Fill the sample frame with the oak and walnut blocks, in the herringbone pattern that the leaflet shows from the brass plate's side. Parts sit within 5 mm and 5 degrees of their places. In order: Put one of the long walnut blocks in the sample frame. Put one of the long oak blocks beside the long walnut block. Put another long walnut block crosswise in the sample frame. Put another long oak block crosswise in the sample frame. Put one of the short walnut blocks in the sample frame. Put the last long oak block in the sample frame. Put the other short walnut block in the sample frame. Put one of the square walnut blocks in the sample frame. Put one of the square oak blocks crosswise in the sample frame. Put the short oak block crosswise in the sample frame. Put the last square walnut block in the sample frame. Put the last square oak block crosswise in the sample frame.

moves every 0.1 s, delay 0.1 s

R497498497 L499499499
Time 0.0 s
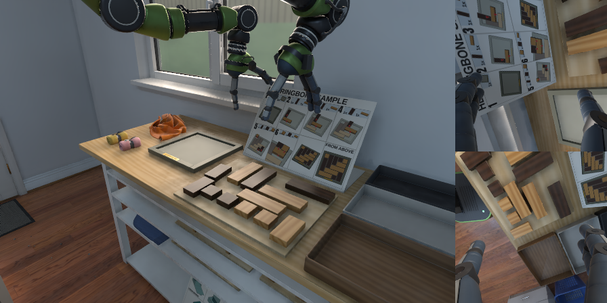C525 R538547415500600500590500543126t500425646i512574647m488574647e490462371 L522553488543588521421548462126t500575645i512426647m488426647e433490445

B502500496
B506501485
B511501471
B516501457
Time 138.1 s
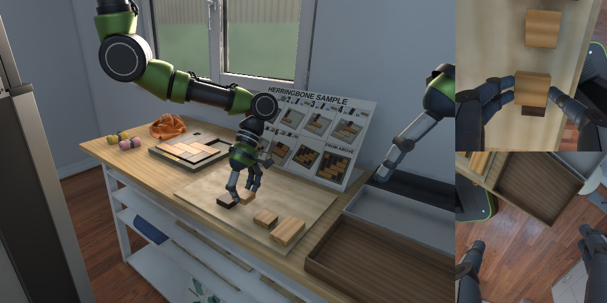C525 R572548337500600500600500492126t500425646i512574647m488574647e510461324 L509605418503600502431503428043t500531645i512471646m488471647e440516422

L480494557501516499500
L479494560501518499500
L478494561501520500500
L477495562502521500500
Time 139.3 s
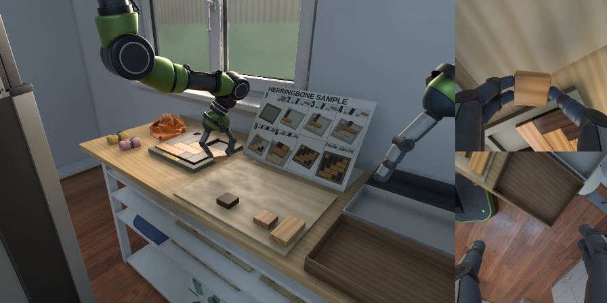C525 R572548337500600500600500492126t500425646i512574647m488574647e510461324 L490600475507600499401507487043t500531645i512471646m488471647e441516427

L479493562501526499500
L479492562501525499500
L479492563501525499500
L478492563501525499500
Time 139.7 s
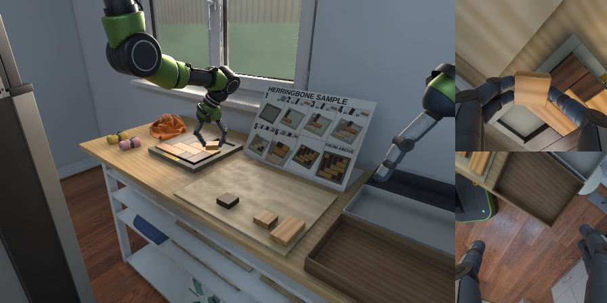C525 R572548337500600500600500492126t500425646i512574647m488574647e510461324 L484599495508600497401508515043t500531645i512471646m488471647e443515433

L478491563502525499500
L478491562502524500500
L478491562501523500500
L479491563501521500500
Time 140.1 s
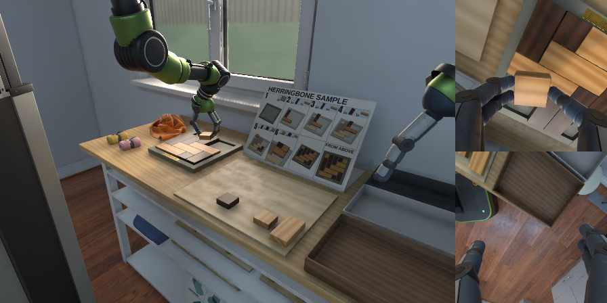C525 R572548337500600500600500492126t500425646i512574647m488574647e510461324 L478596515508600495409509540043t500531645i512471646m488471647e446513441

L479492562501520499500
L479492561501518499500
L480492556501516499500
L482492551501513500500
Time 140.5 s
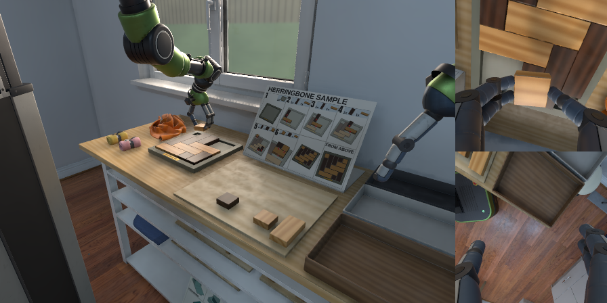C525 R572548337500600500600500492126t500425646i512574647m488574647e510461324 L472595532508599493418510557043t500531645i512471646m488471647e448510451

L484493544501509500500
L486494538501506500500
L488495530
L491496523
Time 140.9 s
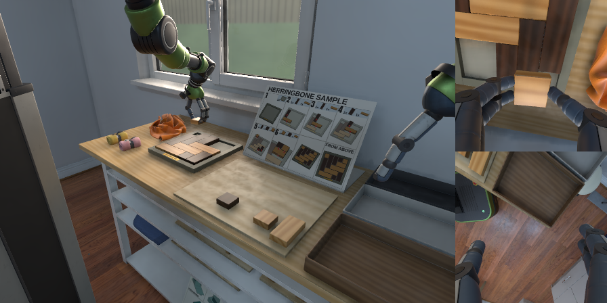C525 R572548337500600500600500492126t500425646i512574647m488574647e510461324 L468593547507599492425510566043t500531645i512471646m488471647e449505463

L493497516
L495497510
L497497506
hold
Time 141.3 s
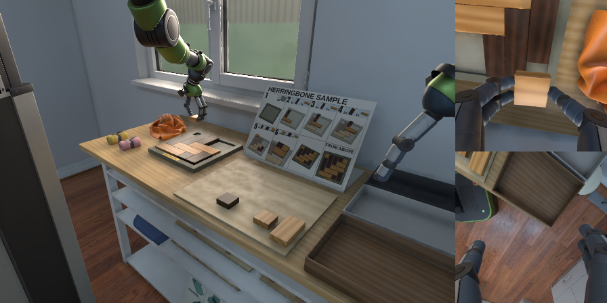C525 R572548337500600500600500492126t500425646i512574647m488574647e510461324 L465592554507599493426510567043t500531645i512471646m488471647e450501470

hold
hold
L499499499
R497503499e500506500 L499504499e501503502
R497511499e500514500 L499512499e501511502
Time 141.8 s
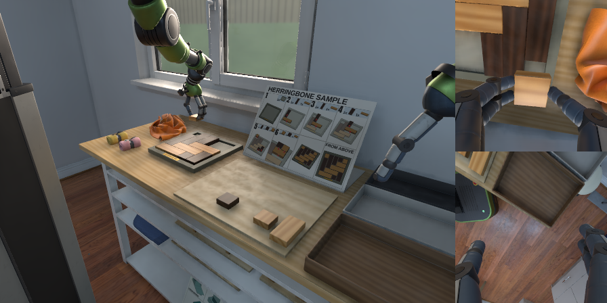C525 R572548337500600500600500492126t500425646i512574647m488574647e510461324 L465592555507599493426510567043t500531645i512471646m488471647e450501471

R496522499e501519500 L499521499e501519503
R497529499e502521501 L499529499e502523504
R497532499e502524501 L499532499e502526505
R498530499e501527500 L499531499e501528503
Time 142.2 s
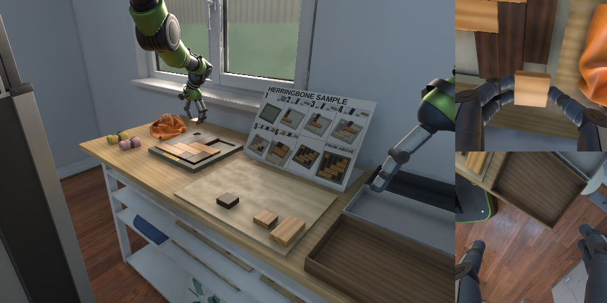C525 R572554337500600500600500492126t500425646i512574647m488574647e510466324 L465598555507599493426510567043t500531645i512471646m488471647e450505471

R498525498e498534500 L499525499e500531499
R498515498e498526500 Le500523498
R497507498 L499507498
hold
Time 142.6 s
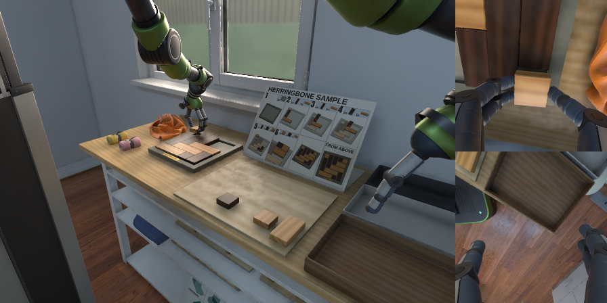C525 R573563337500600500600500492126t500425646i512574647m488574647e510476324 L465607555507599493426510567043t500531645i512471646m488471647e450516471

hold
hold
hold
hold
L499499499500500499500
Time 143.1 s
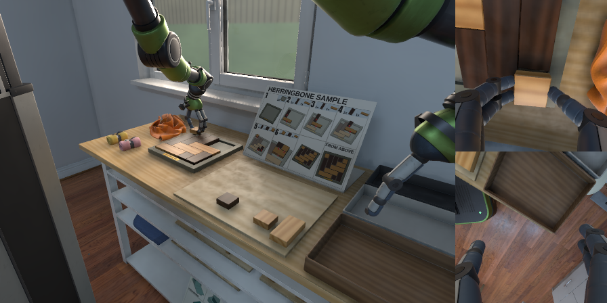C525 R572564337500600500600500492126t500425646i512574647m488574647e510476324 L465608555507599493426510567043t500531645i512471646m488471647e450516471

L498500499
L498502499
L498503499499500498500
L498503499
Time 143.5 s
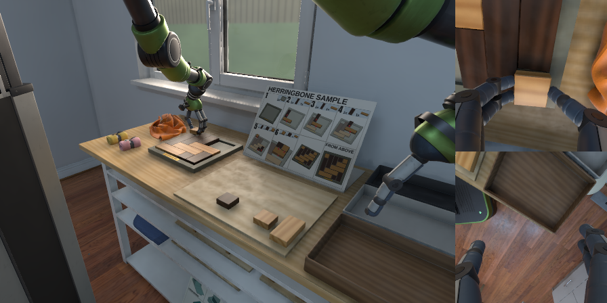C525 R572564337500600500600500492126t500425646i512574647m488574647e510476324 L465608555508599493426511567043t500531645i512471646m488471647e450516471

L498503499
L499503499499500499500
hold
hold
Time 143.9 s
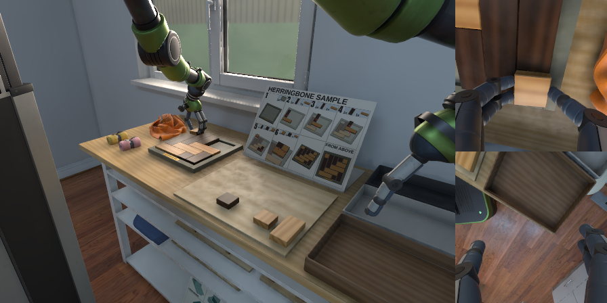C525 R572564337500600500600500492126t500425646i512574647m488574647e510476324 L465610555509599491427513567043t500531645i512471646m488471647e450515473

L499500499
hold
L499499499
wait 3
L499499498
L499500498
L499501499
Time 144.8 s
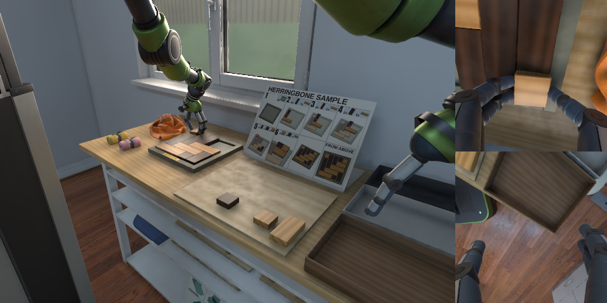C525 R572564337500600500600500492126t500425646i512574647m488574647e510476324 L465610555510599491427513567043t500531645i512471646m488471647e450514473

L499501499
L499501499
hold
hold
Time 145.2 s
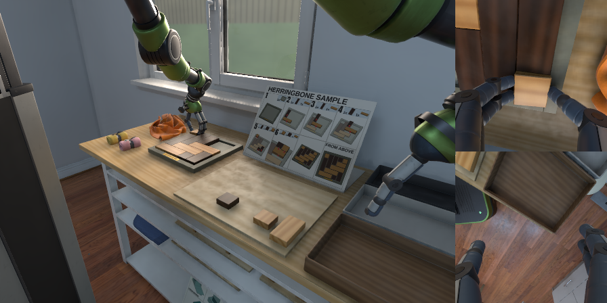C525 R572564337500600500600500492126t500425646i512574647m488574647e510476324 L465611554510599491427513567043t500531645i512471646m488471647e450514473

hold
Lt500495499i500504499m500504499
Lt500499500i500501500m500500501
Lt500502500i500499500m500498500
Lt500503500i500497500m500497500
Lt500503500i500496500m500496500
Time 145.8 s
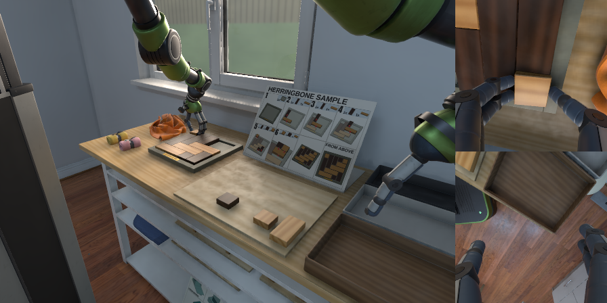C525 R572564337500600500600500492126t500425646i512574647m488574647e510476324 L465611554510599491427513567046t500533645i512470647m488470647e450514473

Lt500503500i500496500m500496500
Lt500502500m500496500
hold
Li500499500
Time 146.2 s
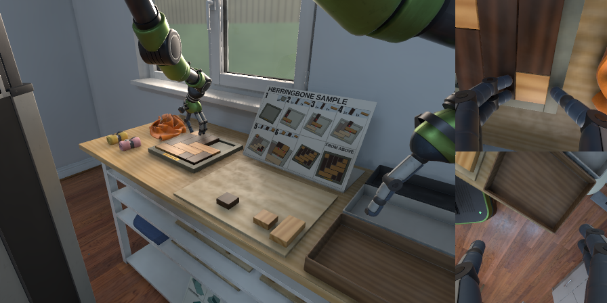C525 R572564337500600500600500492126t500425646i512574647m488574647e510476324 L465611554510599491427513567053t500536645i512466646m488465647e450514473

Lt500501500i500499500
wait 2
L499496499t500508500i500491500m500492500
L499493499t500517500i500483500m500483500
L500488498t500523500i500477500m500477500
L501484495
L504484487
